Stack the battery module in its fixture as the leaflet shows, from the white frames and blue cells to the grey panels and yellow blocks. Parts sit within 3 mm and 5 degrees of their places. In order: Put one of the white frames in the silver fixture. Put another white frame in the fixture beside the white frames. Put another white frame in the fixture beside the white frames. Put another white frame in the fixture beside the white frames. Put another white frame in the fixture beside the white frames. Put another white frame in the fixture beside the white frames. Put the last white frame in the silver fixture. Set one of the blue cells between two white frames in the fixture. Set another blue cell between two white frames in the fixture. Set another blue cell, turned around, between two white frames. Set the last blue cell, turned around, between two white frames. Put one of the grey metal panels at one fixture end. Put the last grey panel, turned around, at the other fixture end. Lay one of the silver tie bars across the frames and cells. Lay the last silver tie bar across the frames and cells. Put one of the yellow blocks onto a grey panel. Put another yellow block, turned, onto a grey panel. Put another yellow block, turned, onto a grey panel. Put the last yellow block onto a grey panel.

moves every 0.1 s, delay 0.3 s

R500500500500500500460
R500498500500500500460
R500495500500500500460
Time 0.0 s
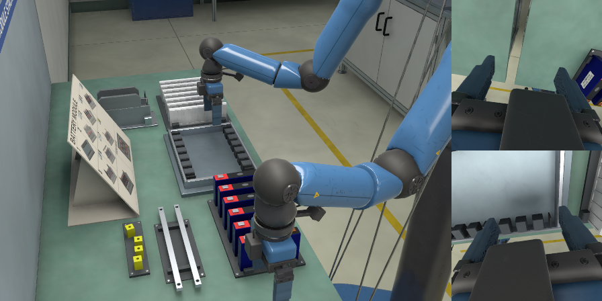C532 R490701621500600500472500596094e565654599 L520678416500600500472500596094e584644457

R501493500500500500460
R501494500500500500460
R500496500500500500465
R500497500
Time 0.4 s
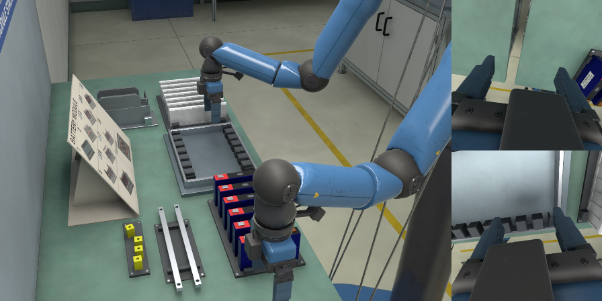C532 R490700621500600500472500596070e565654599 L520679416500600500472500596094e584644457

hold
hold
hold
hold
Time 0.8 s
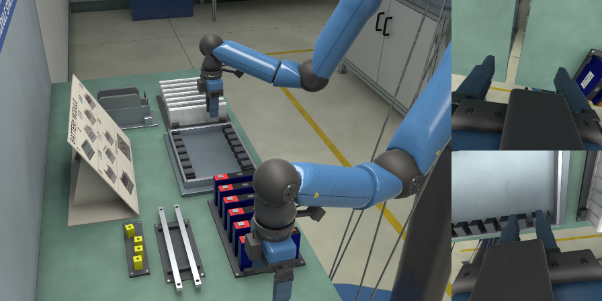C532 R490698621500600500472500596027e565654599 L520678416500600500472500596094e584644457

hold
R500500500 B500496502
B499490504
B498483507
B497478510
B497471512
B496466514
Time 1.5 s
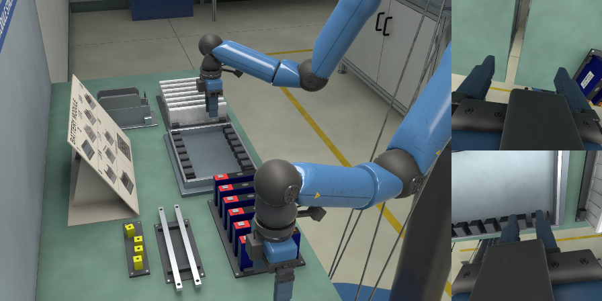C532 R489698622500600500471500596027e564654600 L521679416500600500471500596094e584644459

B496461517
L500499501 B496457519
B496453521
B495450522
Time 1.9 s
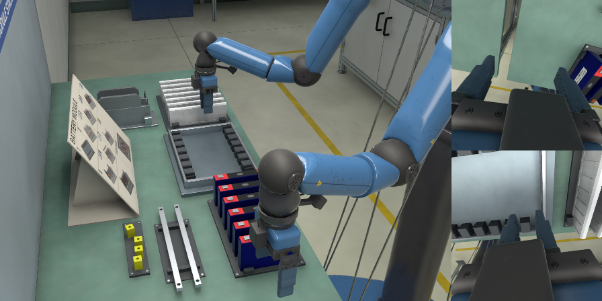C532 R484698629500600500468500595027e560654610 L523679425500600500468500595094e585644469

B495447523
B495445523
B495444524
B494444524
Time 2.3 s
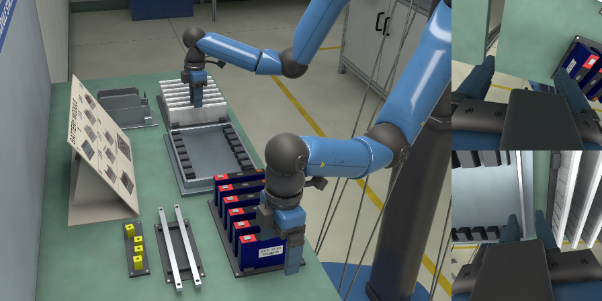C532 R474698640500600500462500592027e552654625 L527679439500600500462500592094e586644487

B494445524
B495447523
B495449522
B495451521
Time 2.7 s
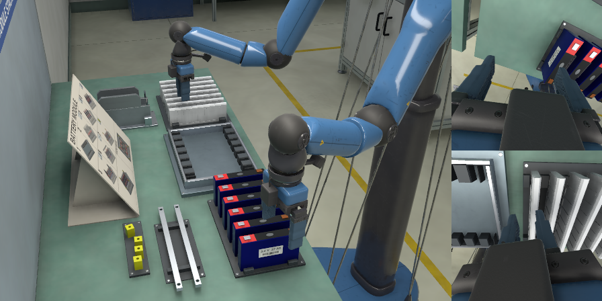C532 R463698653500600500455500589027e541654644 L529678456500600500455500589094e585644508

B496455520
B496459518
B496464515
B497469513
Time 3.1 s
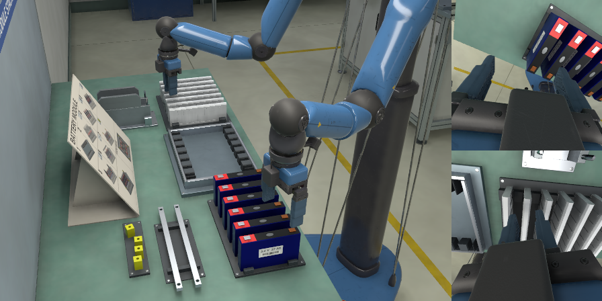C532 R449698664500600500448500586027e526654663 L531678473500600500448500586094e582644531

B498475511
B498481509
B498487506
B499493503
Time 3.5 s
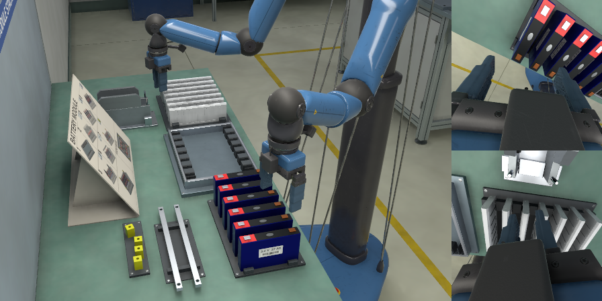C532 R441698671500600500445500583027e520654671 L531678483500600500445500583094e580644541

hold
hold
hold
hold
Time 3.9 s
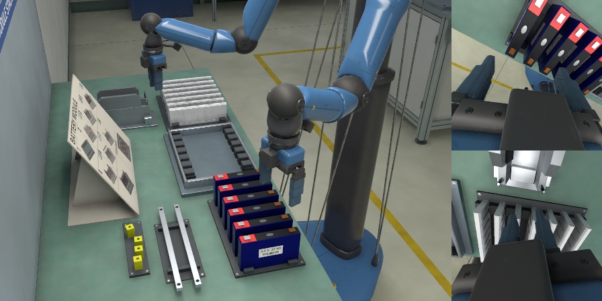C532 R438698673500600500443500582027e517654675 L531678487500600500443500582094e579644546

hold
R501500501
R507500498500502500500
R516501494500504500500
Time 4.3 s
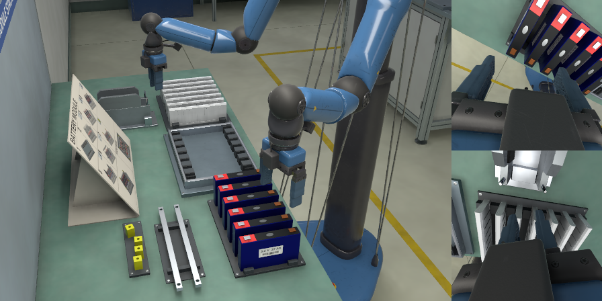C532 R438698672500600500443500582027e517654675 L532679487500600500443500582094e579644546

R529503489500508500500
R540503484500511500500
R547504482500512500500
R550504482500513500500
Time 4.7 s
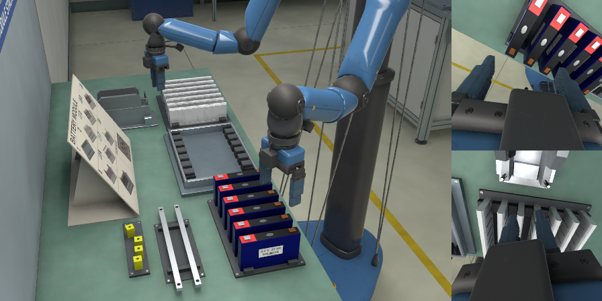C532 R443699671500600500447500585027e523656674 L531678487500600500443500582094e579644546

R548505483500513500500
R543506484499512499500
R531508489499509499500
R517508494500505500500
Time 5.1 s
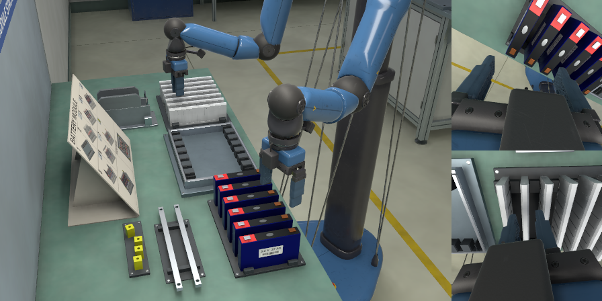C532 R461700664500600500462499593027e538660674 L531678487500600500443500582094e579644546

R507505497
hold
hold
hold
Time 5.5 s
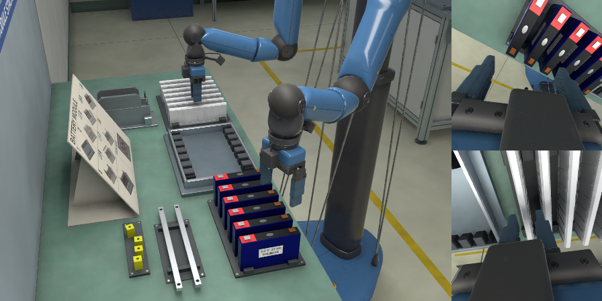C532 R475703659499600500475500597027e552661676 L532678487500600500443500582094e579644546

R501506500499500499500
R502514499
R501520499
R500524500
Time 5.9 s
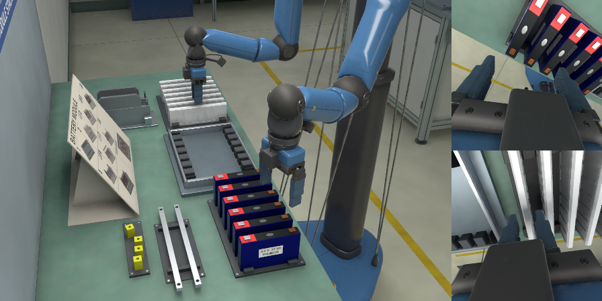C532 R476704658500600500475500597027e552661676 L531678487500600500443500582094e579644546

R500522500
R501516500
R501508500
hold
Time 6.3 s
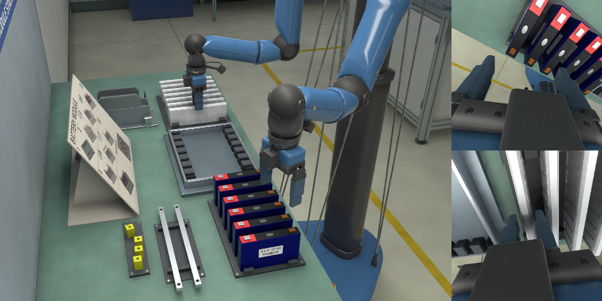C532 R476712658501600499475501597027e553661676 L531678487500600500443500582094e579644546

hold
hold
hold
R500500500500500500479
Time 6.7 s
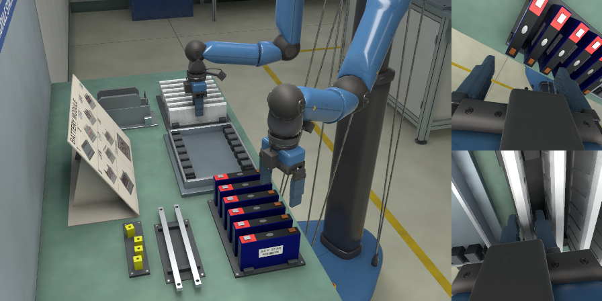C532 R476717658501600499475501597027e554661676 L531678487500600500443500582094e579644546

hold
hold
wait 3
R500499500
R500496500
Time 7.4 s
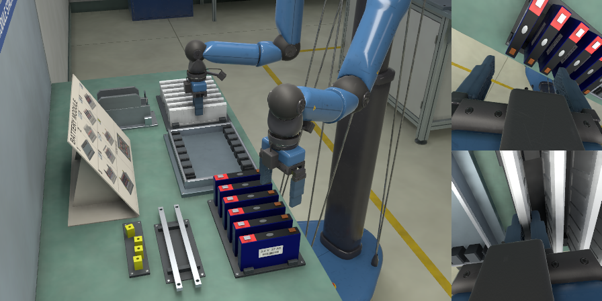C532 R476716658500600499475501597015e554661676 L531678487500600500443500582094e579644546

R500490500
R500483500
R502479491
R506478475
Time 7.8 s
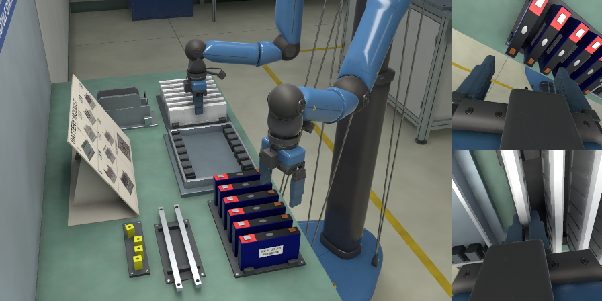C532 R476715658501600500475501597013e554661676 L531678487500600500443500582094e579644546

R509482462
R511490453
R512496449
R512499449
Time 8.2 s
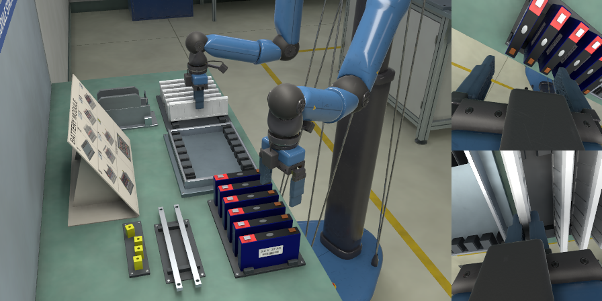C532 R478706648500600500475500597013e552661676 L531678487500600500443500582094e579644546

R512498450
R512498450
R512498449
R512498449
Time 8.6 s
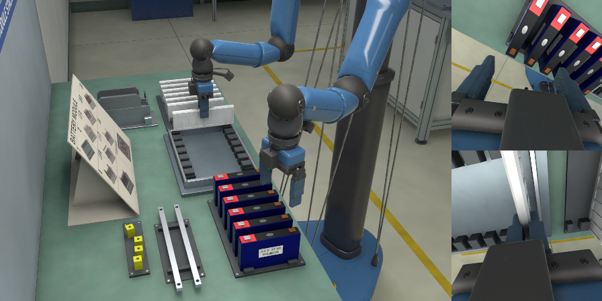C532 R483705629500600500475500597013e548661674 L531678487500600500443500582094e579644546

R512497449
R512497449
R512498449
R512498449
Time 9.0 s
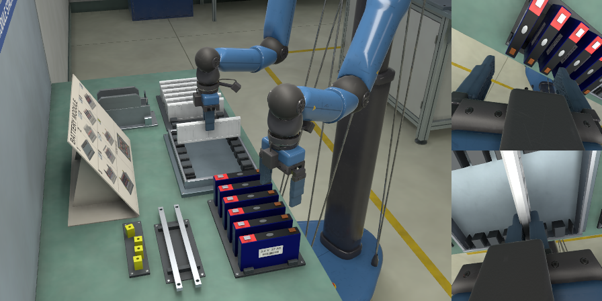C532 R488704604500600500475500597013e540659663 L531678487500600500443500582094e579644546

R511498451
R511498454
R509500462
R506503475
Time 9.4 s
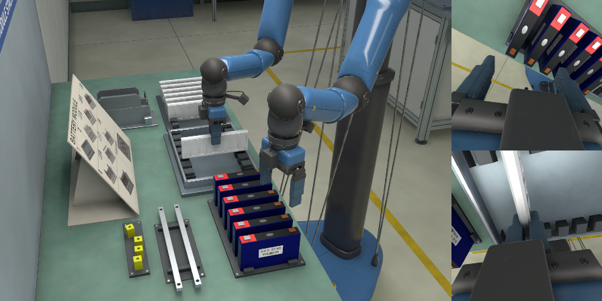C532 R493704584501600500475500597013e536656652 L531678487500600500443500582094e579644546

R503504488
hold
hold
R500499501
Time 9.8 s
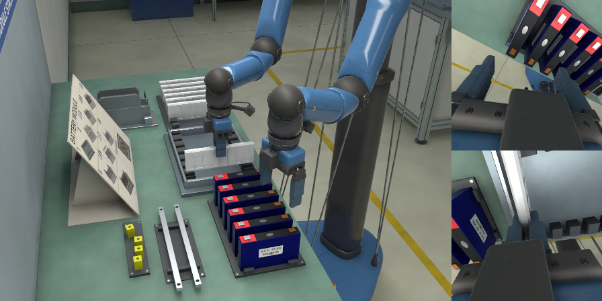C532 R496705569501600500475500597013e533652640 L531679487500600500443500582094e579644546

hold
R500501500
R499505500
R499508500501500500500
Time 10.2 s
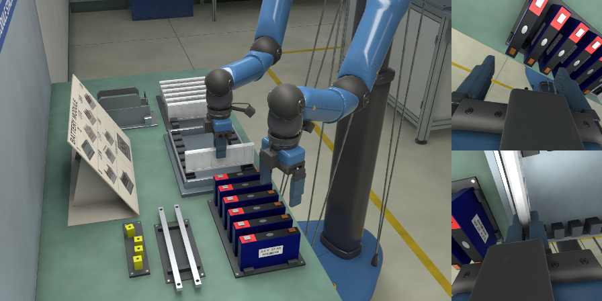C532 R496705569501600499475501597013e533652640 L531678487500600500443500582094e579644546

R500508500
R500509500
R500512501
R500513500
